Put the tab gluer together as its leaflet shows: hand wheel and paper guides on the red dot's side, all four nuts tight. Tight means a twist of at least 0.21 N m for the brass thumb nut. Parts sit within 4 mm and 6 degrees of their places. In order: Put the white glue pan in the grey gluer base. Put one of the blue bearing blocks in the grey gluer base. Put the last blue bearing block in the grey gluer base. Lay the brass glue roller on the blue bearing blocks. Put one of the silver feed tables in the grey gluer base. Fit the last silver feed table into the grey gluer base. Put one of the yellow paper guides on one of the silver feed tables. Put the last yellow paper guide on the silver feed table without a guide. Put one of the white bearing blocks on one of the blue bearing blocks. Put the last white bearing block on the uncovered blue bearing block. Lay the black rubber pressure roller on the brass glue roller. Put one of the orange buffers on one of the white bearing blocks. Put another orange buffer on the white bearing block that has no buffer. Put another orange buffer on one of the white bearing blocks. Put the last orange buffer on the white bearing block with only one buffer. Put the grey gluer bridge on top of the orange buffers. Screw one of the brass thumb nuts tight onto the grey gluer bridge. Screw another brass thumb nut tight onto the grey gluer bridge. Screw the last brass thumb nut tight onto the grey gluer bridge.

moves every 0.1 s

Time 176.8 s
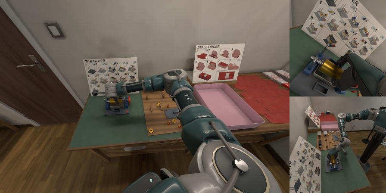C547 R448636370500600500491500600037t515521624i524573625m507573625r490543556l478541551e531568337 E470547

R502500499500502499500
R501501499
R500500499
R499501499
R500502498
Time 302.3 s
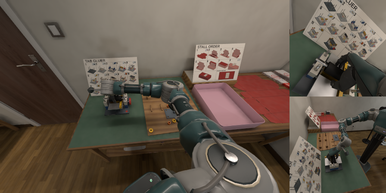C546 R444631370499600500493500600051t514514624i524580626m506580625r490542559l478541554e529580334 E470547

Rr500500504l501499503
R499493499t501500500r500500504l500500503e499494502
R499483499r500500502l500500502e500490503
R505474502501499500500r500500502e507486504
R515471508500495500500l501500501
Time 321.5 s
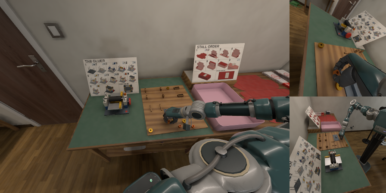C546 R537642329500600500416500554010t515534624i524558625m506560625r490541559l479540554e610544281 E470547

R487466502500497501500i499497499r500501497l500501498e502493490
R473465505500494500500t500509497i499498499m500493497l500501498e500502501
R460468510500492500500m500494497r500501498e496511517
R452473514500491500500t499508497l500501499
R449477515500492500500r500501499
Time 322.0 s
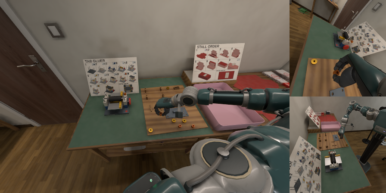C546 R522627334499600500410499544011t515534624i523559624m506560625r490542557l478541551e608546286 E470547

R448479515500492500500t500510497i500497499m500493497
R448481515500492500500t500512497i500496499
R447483515500491500500t500513496m500492497
R447485515501492500500
R447487515501492500500t500511497
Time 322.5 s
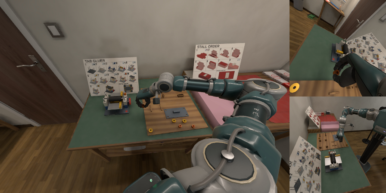C546 R492617343500600500404500528010t515534624i524558625m507560625r490543556l478542551e594560309 E470547

R447488515501492501500t500510497i499497499e457513539
R446488515500491501500t499509497i499498499m499492497e455510536
R446489515500491500500t500511497i499497499
R447491514501492500500t500512496
R447491515501492500500t500513496i499496499m500491496
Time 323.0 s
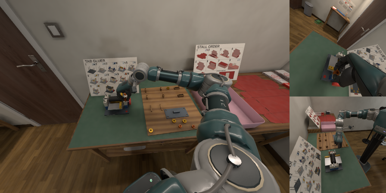C546 R464612352500600500401500513010t515534624i523559625m506560625r490543556l478542551e569567328 E470547

R447493515501492500500
R446495515501492500500t500512496
R446497514500492500500t499511496i500497499m499492496
R449497514500492501500
R455500512501493501500
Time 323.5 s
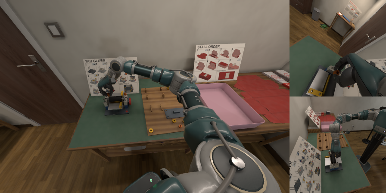C546 R439610360500600499400500499010t515534624i523558625m506560625r490543556l478542551e539569337 E470547

R462504510501494501500
R474510506501496500500t500513496i499496499m500491496e468501500
R486513503501498500500
R495509500t500514496m500490496
Rt499509498i500498499m500493497
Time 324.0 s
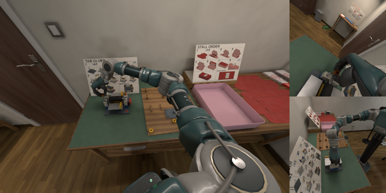C546 R427615364500600500400500492010t515534624i523558625m506560625r490543556l478542551e526570337 E470547

Rt499508498
R500500499t499507498i500499500
hold
Rt499507498m500494498
Rt499506498i500500499
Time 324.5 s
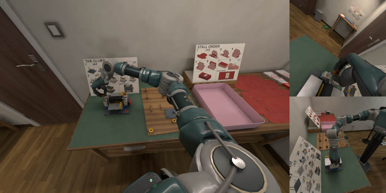C546 R427615364500600500400500492011t515533624i524558625m506560625r490543556l478542551e526570337 E470547

Rt499505499
Rm500494498r500500501
Rt499506498m500494497l501500501
R501499498500499500500t499508497i499498500
Rm500494497r500501499
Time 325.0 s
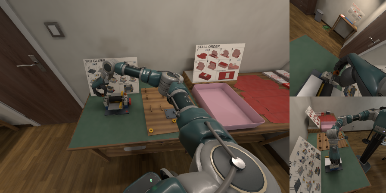C546 R427615364500600500400500492011t515533624i524558624m506560625r490542557l479542552e526570337 E470547

R501499498500500500500t499510497i499497499m500493497l500500499
Rt500511497i500496499m500492497
Rt500512497
hold
R500500497t500511497i499498499
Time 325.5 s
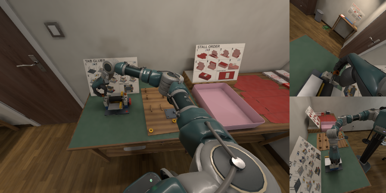C546 R428615364500600500400500492010t515533624i524557624m507560625r490543556l478542551e526570337 E470547

R501500493500500501500t500508498i499499500m499493497
R501500490t500507498m499494497
R501500491500500501500t500506499i500499500
R500501494500500501500t500505499m499494498r499499501l500500501
R500502497i500500499m500495498
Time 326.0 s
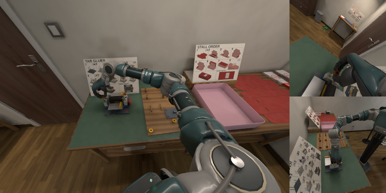C546 R428615361498600500400498492011t515532625i523558625m506560625r490543556l478542551e528571337 E470547

R500502498t499505499r500499502l501499502
R500502498
R500502498t499505498r500500502
R500503499t500506498r500500501l500500501
R500504499
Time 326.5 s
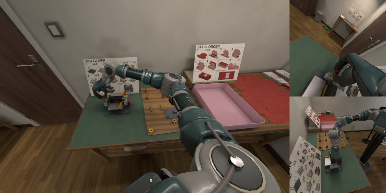C546 R428617361498600500400498492012t515532624i523558624m507560625r490542559l479541553e529572336 E470547

R499504498t500509498i500498500m499494498r500500499l500501500
R500503498t500511497i500497500r500501498l500501499
Rm499493497l500501498
R500500499i499497499r500501498
Rt500508498i499498499m500493497
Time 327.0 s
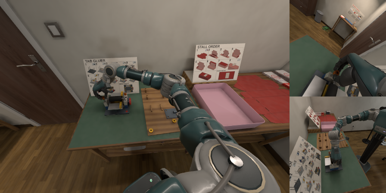C546 R428618361498600500400498492010t515533624i524558625m506560625r490543557l478542552e529573336 E470547

Rt500507498m500494497
Rt499505499i500499500m500495498
Rr500499501l501499501
Rr500499502
Rt500505499i499500500l501499502
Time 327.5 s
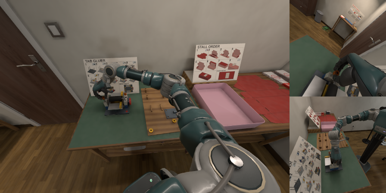C546 R428618361498600500400498492011t515532625i523558625m506560625r490542558l479541552e529573336 E470547

R500503498t500504499i500501500m500496499r500499502
R500508498
R500512499l500500501
R500513499i500499500r500500501
R500513498
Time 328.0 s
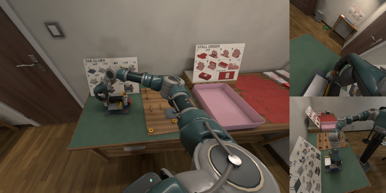C546 R428622361498600500400498492012t515533625i523559625m506560626r490541560l479540554e529575336 E470547

R500510498
R500507498t499503499i500500499l500500501
Rm500496498r500500501
Ri500501500
Rt500505498i500499500m500495497
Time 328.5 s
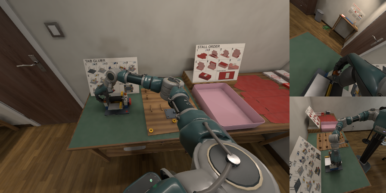C546 R428626361498600500400498492012t515533624i524559625m506561626r490541561l478540555e529577335 E470547

Rt500508498i499497500m500493497r500500499l501500499
Rt500509497i499496499r500500497l501501498
Rt501511497i499496499m499491497
Rr499501497l500501498
Ri500497499l500500498
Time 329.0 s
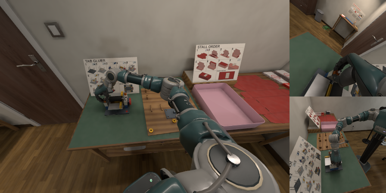C546 R428626361498600500400498492010t515534624i523558625m506560626r490542558l479541553e529577335 E470547

Rt500505498i500498499m500496498r500500499l500500499
R500499499t499500500i499500500m501500500r501499501l500500501
Rt500499500i500501500m501501500
Rt500499500i500502500m500502500
Rt500498500i500502500m500502500
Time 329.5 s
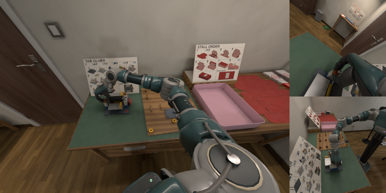C546 R428626361498600500400498492014t515532624i523560625m507563626r491541558l478542553e528577335 E470547

Rt500497500i500503500m500503500
Rt500492500i500509500m500508499r500500502l501499502
Ri500509500l500498503
Rt500495500r499501504l500500503
Ri501503501r499500504l500500503
